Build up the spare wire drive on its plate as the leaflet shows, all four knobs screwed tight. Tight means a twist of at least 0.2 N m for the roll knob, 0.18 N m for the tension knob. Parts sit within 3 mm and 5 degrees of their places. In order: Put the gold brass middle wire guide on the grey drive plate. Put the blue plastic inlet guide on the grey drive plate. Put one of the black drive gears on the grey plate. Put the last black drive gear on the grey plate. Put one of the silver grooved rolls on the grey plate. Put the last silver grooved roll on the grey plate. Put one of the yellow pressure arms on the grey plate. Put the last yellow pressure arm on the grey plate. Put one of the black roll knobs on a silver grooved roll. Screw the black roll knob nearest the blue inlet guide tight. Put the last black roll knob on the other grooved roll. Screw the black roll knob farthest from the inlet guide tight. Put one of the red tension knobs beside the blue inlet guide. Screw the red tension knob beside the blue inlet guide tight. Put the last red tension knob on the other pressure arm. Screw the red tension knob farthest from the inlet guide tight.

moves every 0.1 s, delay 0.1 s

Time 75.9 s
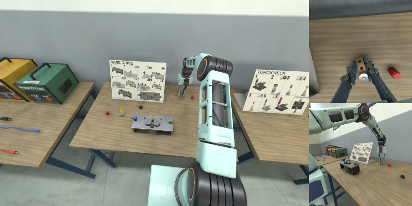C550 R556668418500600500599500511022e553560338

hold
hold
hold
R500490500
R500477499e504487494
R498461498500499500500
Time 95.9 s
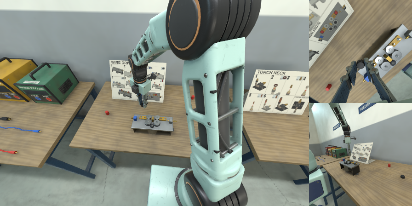C550 R483632359499600502580502440025e518513298

R518499448499482499500
R513505463498488499500
R507511480498493500500
R502511492
R501507497
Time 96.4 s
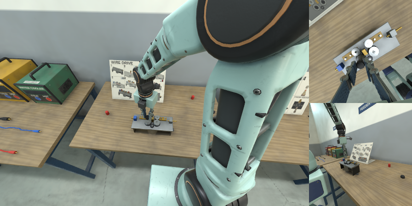C550 R490634339499600500592501460025e525505283

R500506500
R500506500
R500504500
R500501500
hold
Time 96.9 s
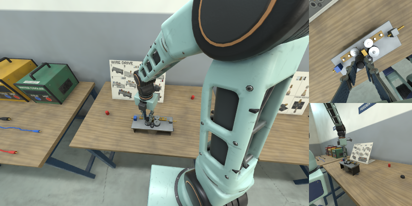C550 R490637339499600500592501460025e524506285

hold
R500501500
R500503500
R500505500
R500504500
R500503500
R500502500
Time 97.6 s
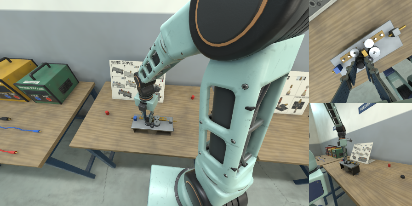C550 R490638339499600500592501460025e524507286

R500502500
R500503500
R500503500
R500503500
R500503500
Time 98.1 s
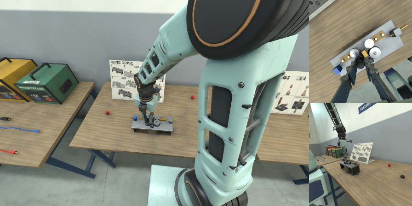C550 R490640339499600500592501460025e523507287

R500503500
R500500500
hold
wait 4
R500500500500503500504
R500500500500521500500
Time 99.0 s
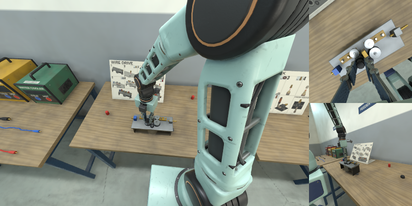C550 R490640339499600500592501460025e523507287

R500500500500540499500
R500500500500549499500
R500500501500548500500
R500500501500536500500
R500500501500523500500
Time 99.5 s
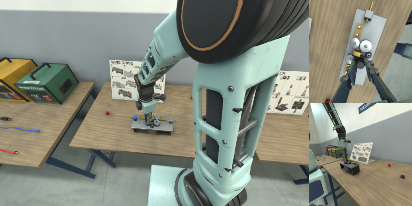C550 R490640339500600500540500408025e520507286

R500500501500517500500
R500500501500516500500
R500500501500516500500
R500500501500519500500
R500500501500531500500
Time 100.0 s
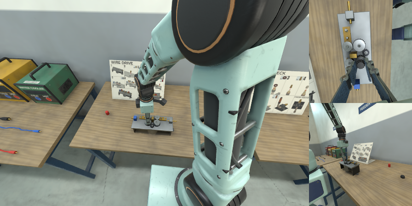C550 R490640339499600500506500400025e519507285

R500500501500540500510
R499499501500527500507
R499499501500506500500
R500499500500478500500
R500500500500456500500
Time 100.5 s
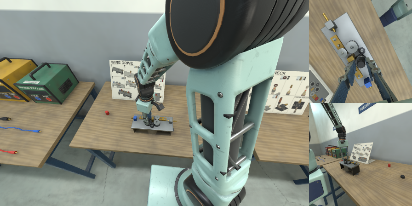C550 R490640339499600500470500405032e517507284

R500500500500446500500
R500500500500445500500
R500500500500445500500
R499500500500446500500
R499500500500446500500
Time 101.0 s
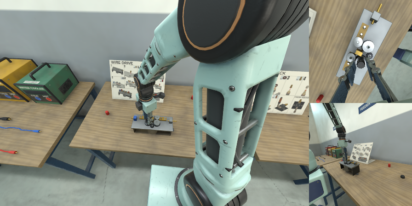C550 R490640339500600500565500424032e520507286

R500500500500449500488
R501500499500469500500
R500500499500495500500
R499500500500522501500
R499500500500544501500
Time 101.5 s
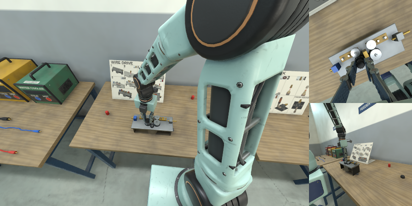C550 R490640339500600500594500466025e523507287

R499500500500553500494
R499500500500554500500
R499500500500554500500
R499500500500551500500
R499500501500538500500
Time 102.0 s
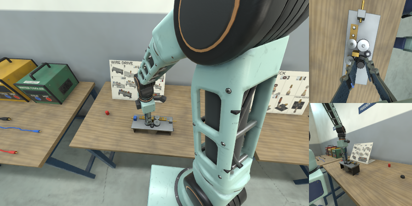C550 R490640339500600500524500403025e519507285

R499500501500525500500
R499500501500520500500
R499500501500518500500
R499500501500517500500
R499500501501517500510
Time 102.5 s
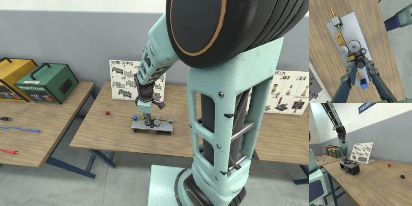C550 R490640339500600500478500403025e517507284

R499500501501512500507
R500500500500501500500
R500500500499478500500
R500500500500456500500
R500500500500447501500
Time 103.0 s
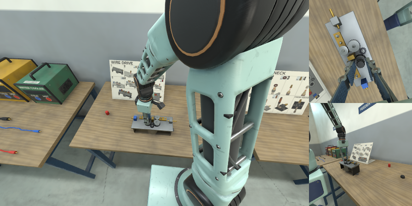C550 R490640339500600500488500401032e517507284

R500500500500446500500
R500500500500445500500
R500500500500445500500
R501500500500445500500
R500500500500450500488
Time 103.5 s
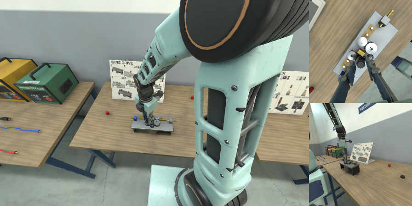C550 R490640339500600501580501440032e521507286

R500500500500470500500
R500500500500495500500
R499500500500523500500
R499500500499544500500
R499500500500552500494
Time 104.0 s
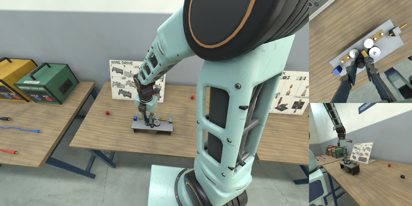C550 R490640339500600501587500451025e522507287

R499500500500555500500
R499500500500555500500
R499500501500553500500
R499500501500553500500
R499500501501551500510
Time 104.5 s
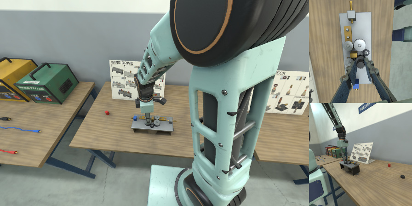C550 R490640339500600500503500400025e518507285

R499500501501532500507
R500500500500509500500
R501500500500480500500
R500500500500456500500
R500500500500446500500
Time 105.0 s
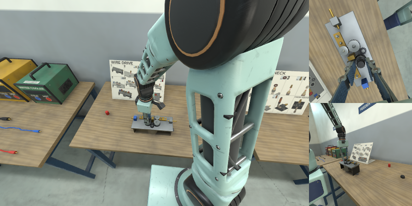C550 R490640339500600501487501401032e517507284

R500500500500445500500
R500500500500445500500
R500500500500446500500
R500500500500446500500
R500500500500448500500
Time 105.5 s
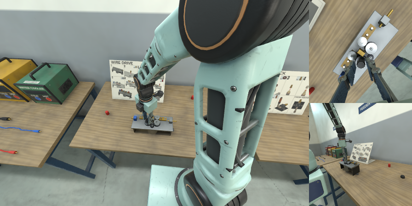C550 R490640339500600501580501439032e521507286

R500500500499469500500
R500500500499490500500
hold
hold
R500500500501502500488
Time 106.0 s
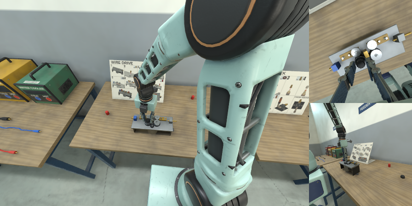C550 R490640339500600500597500474032e523507287

R500500500501506500500
R500500500500524500500
R499500500499543500500
R499500500500552500500
R499500500500554500494e496500497
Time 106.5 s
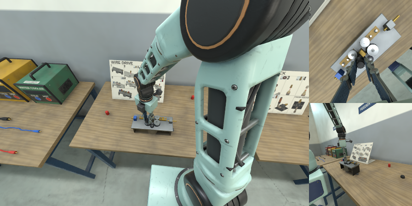C550 R490640339500600500575500434025e521507286

R499500500500554500500
R499500501500555500500
R499500501500553500500
R499500501501550500510
R499500501501531500507
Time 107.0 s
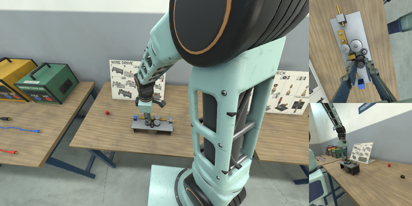C550 R490640339500600500482500402025e518507284

R500500500500508500500
R501500500500479500500
R500500500500456500500
R500500500500447500500
R500500500500446500500
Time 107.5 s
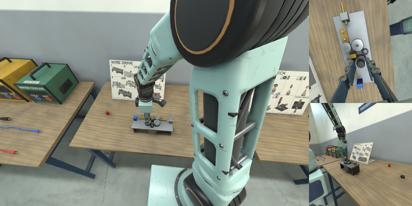C550 R490640339500600501508501400032e518507284

R500500500500445500500
R500500500500446500500
R500500500500445500500
R500500500500449500488
R500500500500470500500
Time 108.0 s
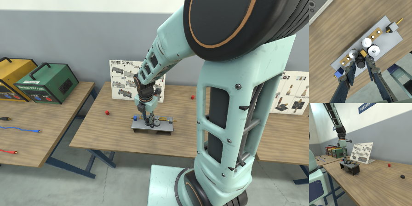C550 R490640339500600501590501457032e522507286

R500500500500495500500
R499500500500522500500
R499500500500543500500
R499500500500553500494
R499500500500554500500
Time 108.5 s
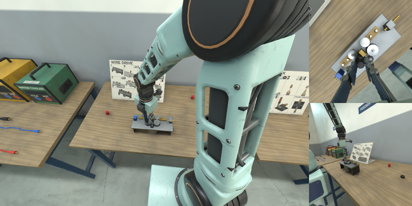C550 R490640339500600501575501434024e522507286

R499500500500554500500
R499500501500554500500
R499500501500554500500
R499500501500551500510
R499500501500532500508
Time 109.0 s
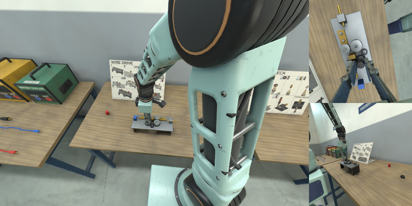C550 R490640339500600500483500401025e518507284

R500500500500508500500
R500500500500480500500
R500500500500457500500
R500500500500446500500
R500500500500446500500
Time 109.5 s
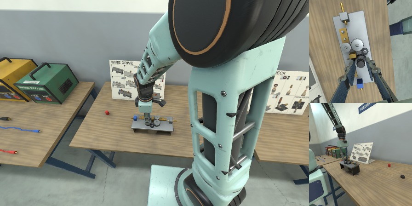C550 R490640339500600500508500400033e518507284

R500500500500445500500
R500500500500445500500
R500500500500445500500
R500500500499449500487
R500500500499469500500
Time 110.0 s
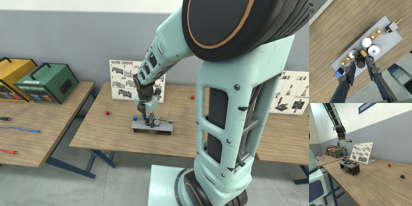C550 R490640339500600501590500456033e522507286

R500500500500495500500
R499500500500523501500
R499500500500544500500
R499500500500552500494
R499500500501554500500
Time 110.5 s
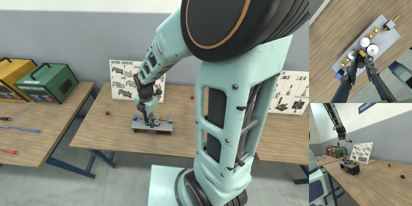C550 R490640339500600500575500434025e521507286

R499500500500554500500
R499500501500554500500
R499500501501553500500
R499500501501550500510
R499500501500533500507
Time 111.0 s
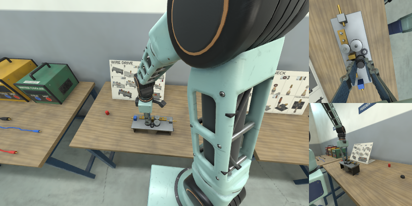C550 R490640339500600500483500401025e517507284

R500500500500508500500
R501500500500480500500
R500500500500456500500
R500500500500447500500
R500500500500445500500
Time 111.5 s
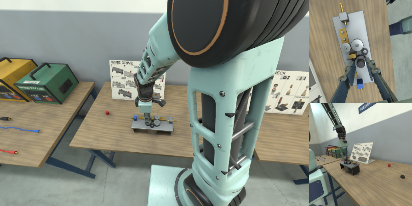C550 R490640339500600500508500400032e517507284

R500500500500446501500
R500500500500445501500
R500500500500444500500
R500500500500449500500
R500500500500469500500
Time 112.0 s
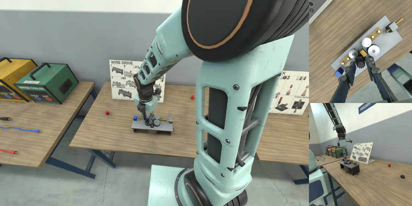C550 R490640339500600500590500456032e522507286

R500500500500489500500
R500500500500498500500
hold
hold
R500500500500501500488
R500500500500506500500
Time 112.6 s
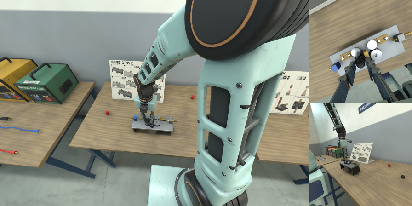C550 R490640339500600500596500474032e523507287

R500500500500524500500
R499500500500543500500
R499500500500553500500
R499500500500554500494
R499500501500554500500e496500498
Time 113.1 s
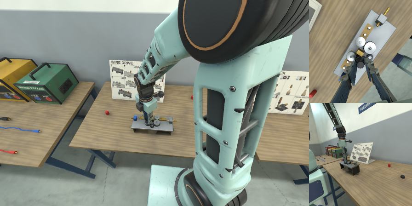C550 R490640339500600500560501420025e520507286

R499500501500553500500
R499500501500554500500
R499500501500551500510
R499500501500532500507
R500500500500508500500
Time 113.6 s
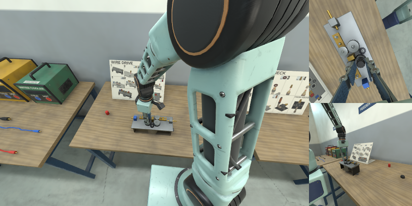C550 R490640339500600500469500405033e517507284

R500500500500480500500
R500500500500456500500
R500500500500446500500
R500500500500445500500
R501500500500445500500
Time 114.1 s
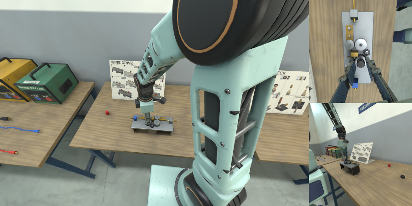C550 R490640339500600500529500404032e519507285

R500500500500446500500
R500500500500445500500
R500500500500449500488
R500500500500470500500
R500500500500494500500
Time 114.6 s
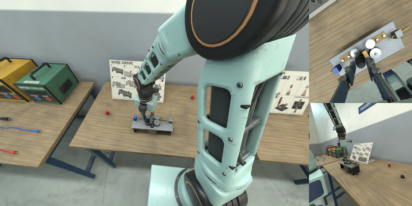C550 R490640339500600501595500470030e523507287

R499500500500522501500
R499500500500544501500
R499500500500552500494
R499500500500551500500
R499500500500539500500
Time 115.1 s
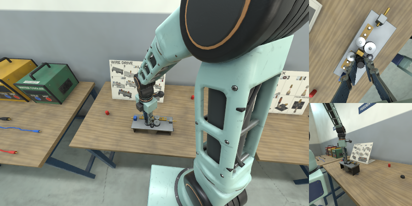C550 R490640339500600500561501421025e521507286

R499500501500526500500
R499500501500519500500
R499500501500518500500
R499500501500518500500
R499500501500520500500
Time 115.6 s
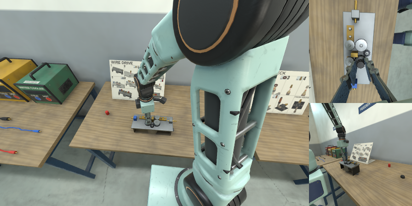C550 R490640339500600500518500402025e519507285

R499500501500533500500
R499500501500543500510
R499500501500531500507
R499500501500509500500
R500500500500480500500
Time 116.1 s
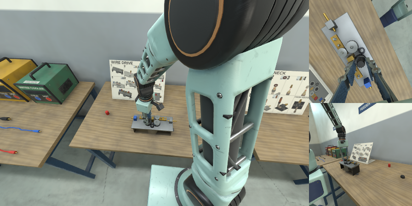C550 R490640339500600500465500406032e517507284

R500500500500456500500
R500500500500447500500
R500500500500445501500
R500500500500446501500
R500500500500445500500
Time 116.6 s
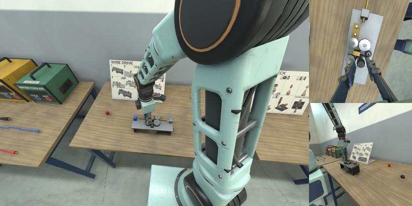C550 R490640339499600500548501412032e519507285

R500500500500445500500
R500500500500450500488
R501500500500470500500
R500500500500494500500
R499500500500522500500
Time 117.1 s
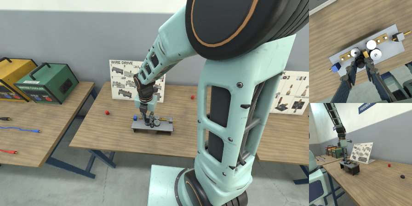C550 R490640339500600500596500472025e523507287

R499500500500544500500
R499500500500553500494
R499500500500555500500
R499500500500554500500
R499500501500554500500
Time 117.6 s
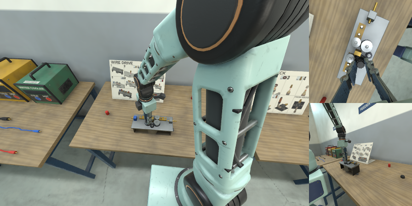C550 R490640339500600500543500409025e520507285

R499500501501554500500
R499500501501550500510
R499500501500532500508
R500500500500508500500
R501500500500479500500
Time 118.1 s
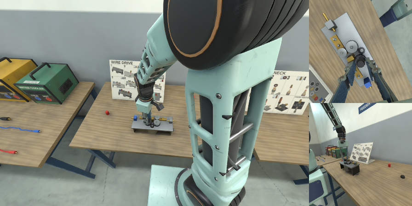C550 R490640339500600500465500406033e516507284

R500500500500456500500
R500500500500447500500
R500500500500445500500
R500500500500446500500
R500500500500445500500
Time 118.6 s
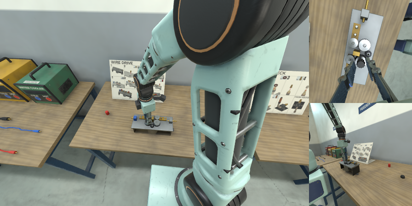C550 R490640339500600500548500412033e519507285

R500500500500446501500
R500500500500449501500
R500500500500469500500
hold
R500500500500499500500
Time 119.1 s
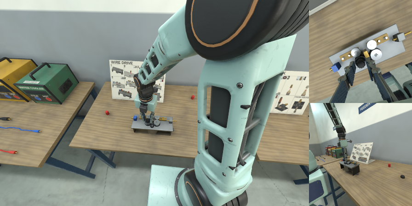C550 R490640339499600500596501473033e523507287

R500500500500500500500
R500500500500500500487
R500500500500501500500
R500500500500506500500
R499500500500524500500
R499500500500543500500
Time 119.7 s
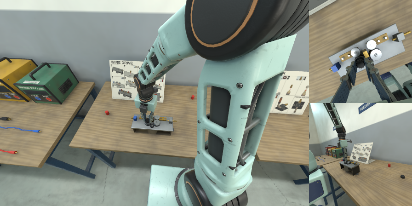C550 R490640339500600500595501470025e523507287

R499500500500552500494
R499500501500554500500
R499500501500554500500
R499500501500554500500
R499500501500554500500
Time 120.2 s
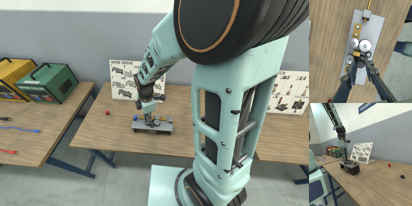C550 R490640339500600500533500405025e519507285

R499500501500550500510e497499498
R499499501501532500508
hold
R500500500500495500500
R501501500500486500500
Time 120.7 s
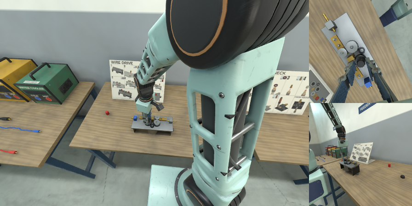C550 R490640339500600501465501406033e517507284

R501501500500482500500
R500500500500481500500
R500499500500482500500
R500500500500480500500
R500500499500466500500
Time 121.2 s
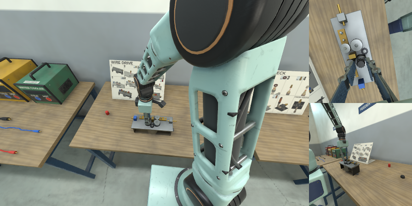C550 R490640339500600501495501400033e518507284

R500500499500452500500
R500500500500447500500
R500500500499446500500
R499500500499445500500
R500500501500450500487
